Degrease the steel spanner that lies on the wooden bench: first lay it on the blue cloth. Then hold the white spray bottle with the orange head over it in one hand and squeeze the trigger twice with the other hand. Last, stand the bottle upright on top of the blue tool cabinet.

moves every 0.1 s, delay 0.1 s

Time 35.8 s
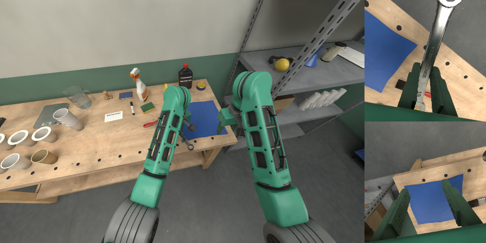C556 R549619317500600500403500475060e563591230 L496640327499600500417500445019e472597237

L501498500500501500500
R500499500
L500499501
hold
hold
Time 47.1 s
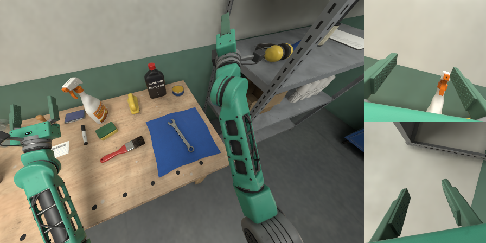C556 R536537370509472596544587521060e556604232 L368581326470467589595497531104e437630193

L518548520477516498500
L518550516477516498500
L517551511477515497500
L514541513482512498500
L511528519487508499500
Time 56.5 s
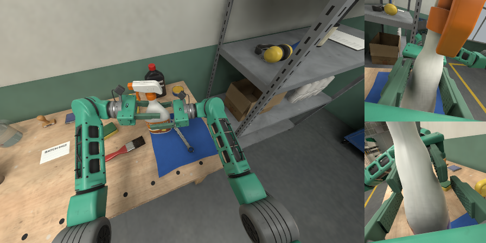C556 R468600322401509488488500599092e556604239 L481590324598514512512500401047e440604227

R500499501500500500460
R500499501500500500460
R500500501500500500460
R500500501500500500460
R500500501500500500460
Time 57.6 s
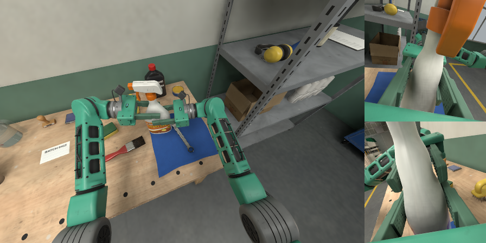C556 R468600322401509488488500599055e556604239 L481590324598514512512500401047e440604227

R499499501
hold
hold
hold
hold
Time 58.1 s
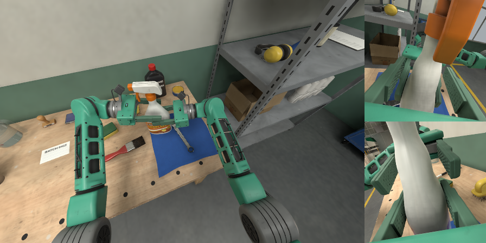C556 R468600322401509488488500599055e556604239 L481590324598514512512500401074e440604227

R503497501500500500500 L498500500
R508498502 L494500500
R515498503499501498500 L487498499
R522499504498503497500 L479497498
R525499504497505494500 L475497497498500499510
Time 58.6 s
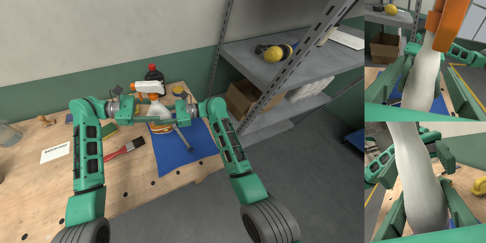C556 R471600323401511489489501599055e557604239 L479590324598514512512500401074e439603227

R523501502496506492500 L477499497496499498500
R518501499495507490500 L484501497493497496500
R513502497494509488500 L491503497489496495500
R511502496494510486500 L496505497486495494500
R510501496493510486500 L498505498485495493500
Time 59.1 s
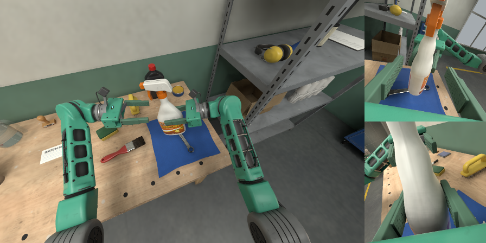C556 R481602323404526499502510600055e561605233 L469590322598511514516489402083e435604225

R510501496493510486500 L499507498485495493500
R511501496494510486500 L499507498485495493500
R512501495494510486500 L499506497485494493500
R512501495493510486500 L498507497485494493500
R512501495493510486500 L498507498485495493500
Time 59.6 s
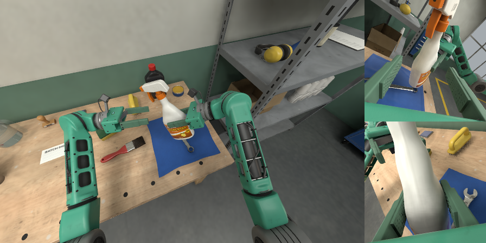C556 R487604321415552512524518595055e561603227 L469593320597503522522461411084e437610219

R512501495493510486500 L498507499484495493500
R512502495494510486500e496497499 L500507499485495493500
R513501494494510486500e495499501 L501507498485494493500
R514502494493510486500e495499502 L504507499485494493500
R514503494493510486500e495495502 L508506501485495494500
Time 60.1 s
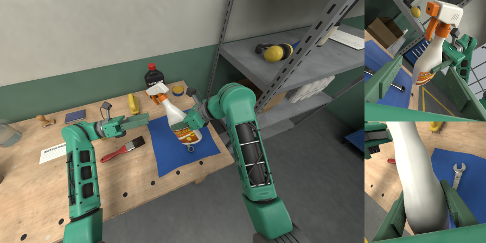C556 R494605317435574518547520586055e560600225 L468596319595498531523435428084e439615212

R514506494493510486500e494495502 L513507503485495494500
R514505494494510485500e493496503 L515507504485494493500
R514505493493510485500 L516509504485494493500
R514505493493510485500 L516508504485495493500
R514504493493510486500e493493503 L515507504485495493500
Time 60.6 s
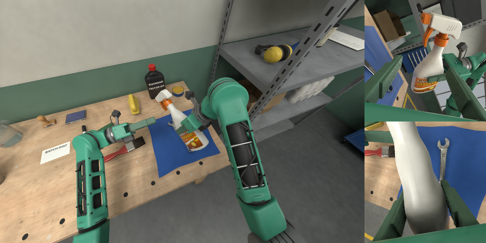C556 R501609314460590518567515573055e556599226 L474602320591497541520415451084e443619205

R514505492493509486500 L515508504485494493500
R514505492493509486500 L515507503485494493500
R513503492494509486500e493489503 L515507503486495494500
R511502494495508488500 L512506503489496495500
R508501496496506491500 L508504503492497496500
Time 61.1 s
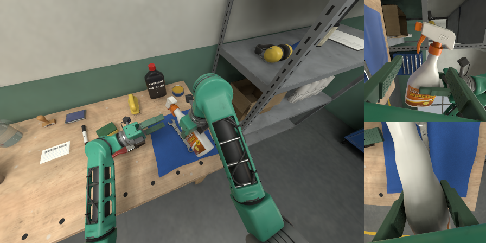C556 R508612310487599511581504558055e553594227 L482605322586499550512403477084e447621199

R505500497497503495500 L504503502495498498500
L502501501
hold
hold
hold
hold
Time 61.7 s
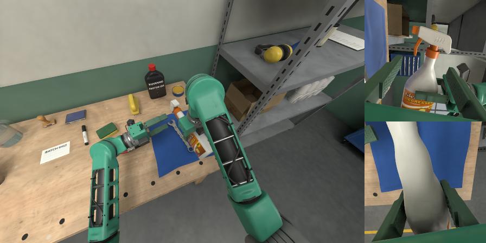C556 R511614308496600507585499553055e552591228 L485607322585500553509401485084e448622197

hold
R500498501
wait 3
L504500503
L509500506
L515500510
L520500514499500499500
L524500516
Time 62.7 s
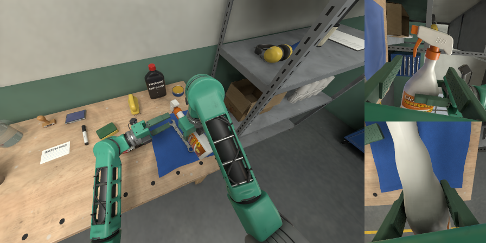C556 R511614308496600507585499553055e552591228 L488607325585500553509402485084e449621199

L525499517
L524500516
L521500513500499500488
L515499510
L510500507500500500476
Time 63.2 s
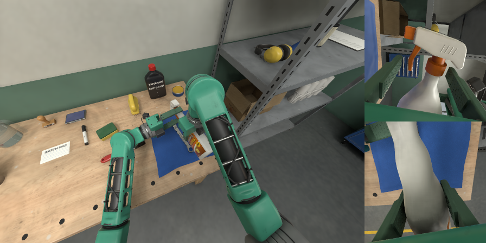C556 R511614308496600507585499553055e552591228 L500607332585500553508401486084e452619205

L505499504
L502499501500500500464
L500497500
L500496499
L500496500
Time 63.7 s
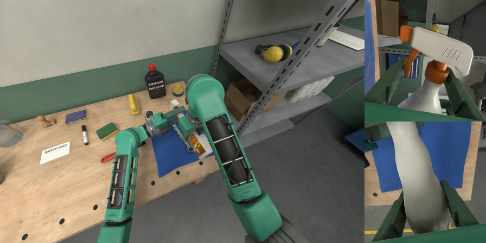C556 R511614308496600507585499553055e552591228 L503606334585500553508401486064e452619207

hold
R501498500
L499502501501500501490
hold
hold
hold
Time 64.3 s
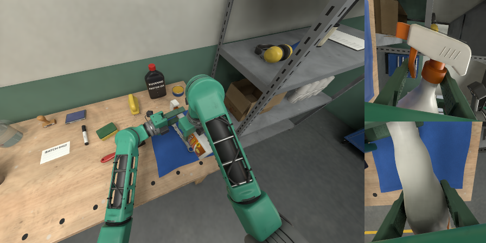C556 R510614308496600508584499554055e552592227 L504605334585500553508401487052e452618207

hold
hold
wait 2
L498503501501499501515
L498504502
L498505502
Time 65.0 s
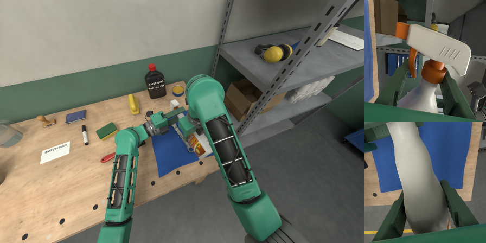C556 R510614308496600508584499554055e552592228 L504605334585500553508401487051e453618207

L498506502501500501521
hold
hold
hold
L500499500500500500488
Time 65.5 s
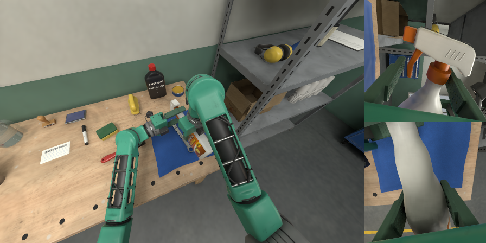C556 R511614308496600507585499553055e552591228 L503607334585500553508401486072e452619207

hold
L500499501500500500476
L500497501
L500496500
L500497500
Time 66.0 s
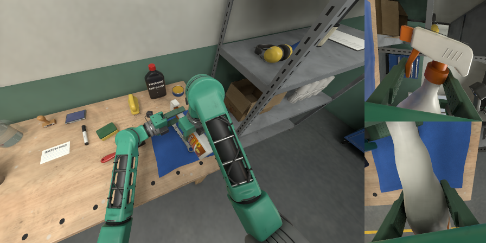C556 R511614308496600508584499554055e552591228 L503606334585500553508401487061e452619207

hold
hold
L499501501501499501490
hold
hold
hold
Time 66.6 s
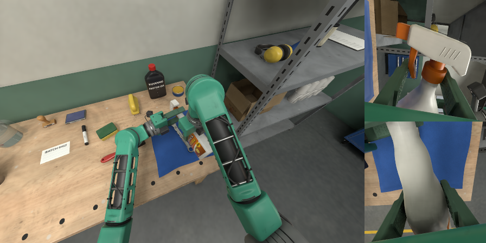C556 R510614308496600508584500554055e552592228 L503605334585500553508401487053e453619207

hold
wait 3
L498503501501500501515
L498504501
L498505502
L498506502501500501525
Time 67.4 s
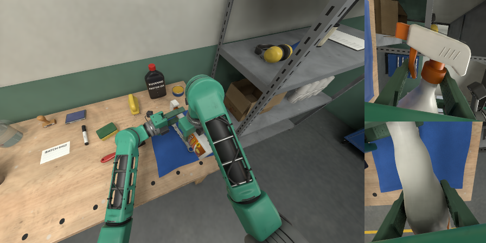C556 R510614308496600507584499554055e552592228 L503605334585500553507401487052e452619207

hold
hold
hold
L499499500
L495499497
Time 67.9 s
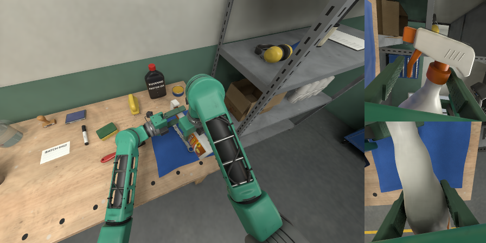C556 R511614308496600507585499553055e552591228 L503607334585500553508401487077e452619207

L489500493
L480500488
L472500483
R499496500502499502500 L468498478500498500500
R498494500504498505500 L468495474501496500500
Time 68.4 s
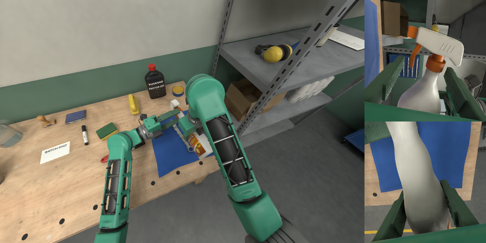C556 R511614308496600507585499553055e552591228 L495607329585500553508401487077e450620202

R497491498507496508500 L470490469500492500500
R496488497509494511500 L473485466500489500500
R495485497511493513500 L475482463500486500500
R495485497511493514500 L475481462500484500500
R494484497511493514500 L474479460500483500500
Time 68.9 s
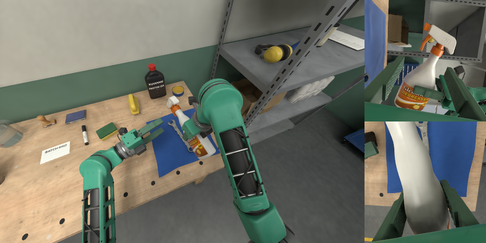C556 R509610307479596520579505561055e556600223 L480601313575500566511401488077e451625181

R494484497511494514500 L475479461501484500500
R495483497512494514500 L475480462501484499500
R495484497512493514500 L478482465501485499500
R495484496511493514500e509521487 L483486473500489500500e509493472
R495485496511493514500 L488490483500493500500
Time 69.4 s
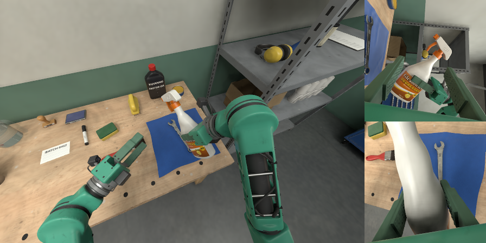C556 R506602306452581534569510572055e561610215 L467591292553500585514401491077e458622153

R495485497512493515500 L494495493
R495487496512493515500
R496491494511493514500
R496492494511493514500 L500500501
R496491495511493514500 L500500501500499500500
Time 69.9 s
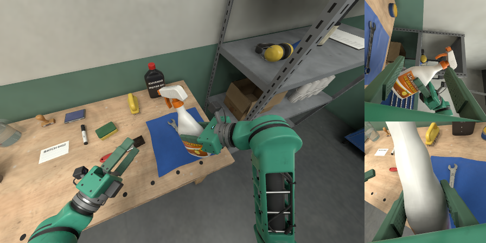C556 R503595303429557541556511582055e566618206 L464587287547500588514401492077e460620147

R496491494512493515500
R496490494512493515500 L500500500
R497492494511493514500
R496491494511493514500
R497491494510493513500
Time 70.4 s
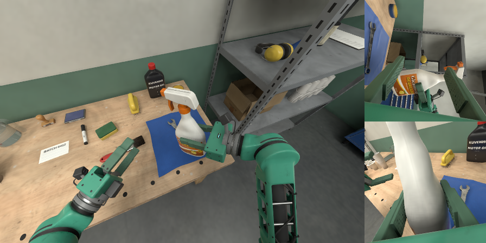C556 R501591300412528540542505590055e569624196 L464587287546500589514401492077e460620147

R499493495508495510500
R500495497505497507500
hold
R500498500501499501500
hold
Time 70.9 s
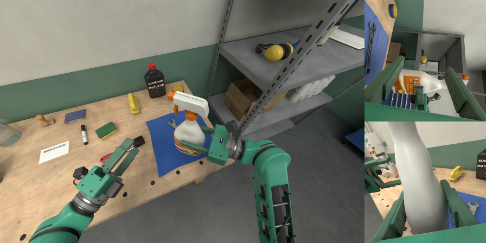C556 R500589298407509535535500594055e569626192 L464587287546500589514401492077e460620147

hold
hold
B500499500
B500495498
B502489495
B503482492
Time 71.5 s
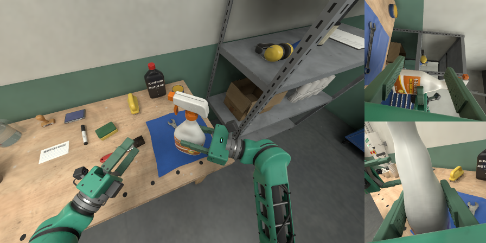C556 R500589298407509534535500594055e569626192 L464587287546500589514401492077e461620147

B504476489
B505471487
B506465485
B507459483
B507455480
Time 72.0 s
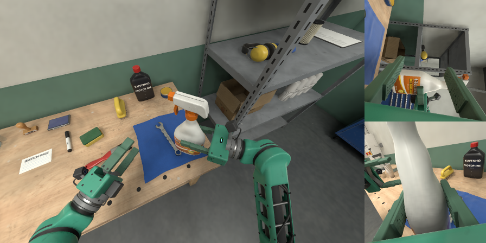C556 R500589298407509535535500594055e569626192 L464587287546500589514401492077e461620147

B508450478
R500498500 B508446476
B509442475
B510439474
B510436472
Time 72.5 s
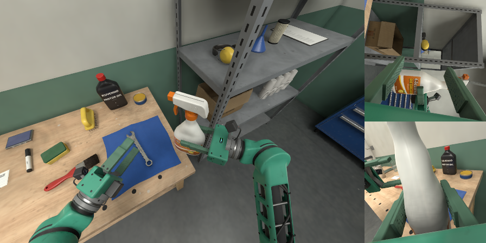C556 R500589298407509535535500594055e569626192 L464587288546500589514401492077e460620147

B510433470
B510431470
B511429469
B511428469
B511428468
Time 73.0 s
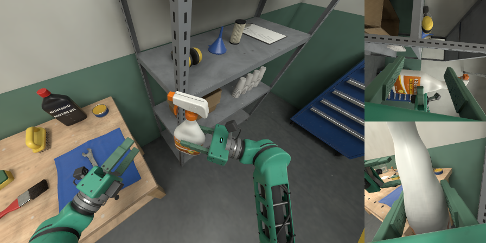C556 R500589298407509534535500594055e569626192 L464587288546500589514401492077e460620147

B511427468
L500500500 B511427468
B511428469
B510430469
B510431470
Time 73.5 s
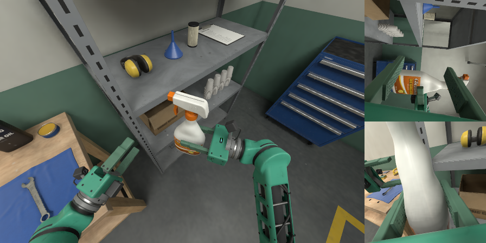C556 R500589298407509534535500594055e569626192 L464587288546500589514401492077e460620147

R499499499500500501500 B510433471
B510436472
B510440473
B509443475
B508448477
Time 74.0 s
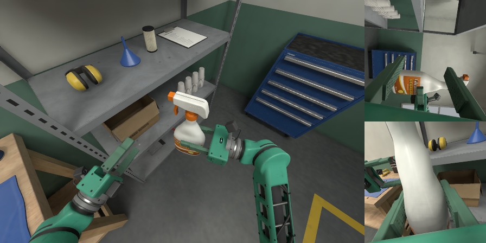C556 R500589298406508534535500594055e569626192 L464587288546500589514401492077e460620147

B507453479
B507458482
B506462484
R499498501 B506467486
B505473488
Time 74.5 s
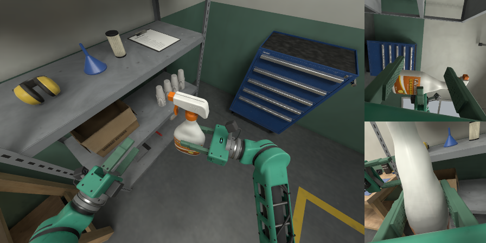C556 R500589298406508534535500594055e569626192 L464587288546500589514401492077e460620147

B504479490
B502485493
B501491496
B501496499
B503499499
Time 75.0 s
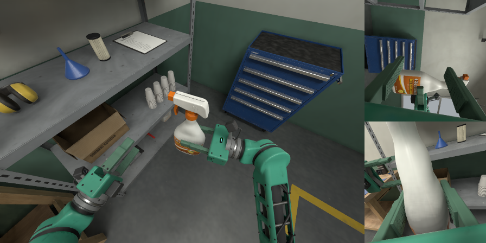C556 R500589298406508534535500594055e569626192 L464587288546500589514401492077e460620147

B506499497
R500498501 B510497495
B515495494
B520493492
B523492490
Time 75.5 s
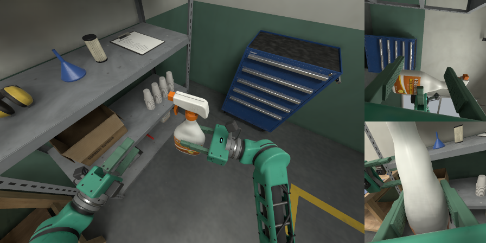C556 R500589298407508534535500594055e569626192 L464587287546500589514401493077e460620147

B527492488
B531491486
B535489484
B538488483
B541487482
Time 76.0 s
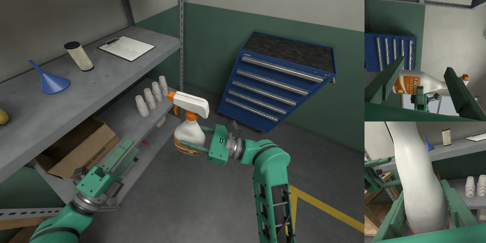C556 R500589298407508535535500594055e569626192 L464587288546500589514401492077e461620147

B545486480
B548485479
B551483477
B554482476
B558481475
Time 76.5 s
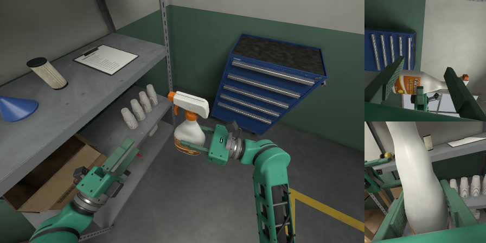C556 R500589298406508534535500594055e569626192 L464587288546500589514401492077e461620147

B559481474
B562480472
B563480472
B565479471
B568478470
